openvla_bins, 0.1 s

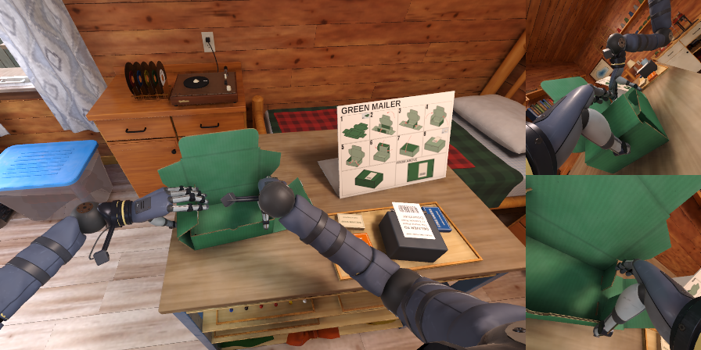R 7 89 696, -1 62 78, -3 -78 62, 96, tips 16 -20 119, 21 112 121, 4 113 122, -12 114 118, -29 111 98. L -193 109 630, 63 29 72, -73 55 41, 96, tips 14 10 123, 21 -106 124, 4 -106 126, -13 -107 122, -28 -104 102. Base. Head -12 46. Camera 632, 0 -70 -72

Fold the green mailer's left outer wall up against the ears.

128 128 128 128 128 128 255 128 128 128 128 128 128 128 128 128 128 128 128 128 128 128 131 126 126 130 135 124 232 128 128 128 128 128 128 128 128 128 128 128 128 128 128 128 128 128 128 128 128
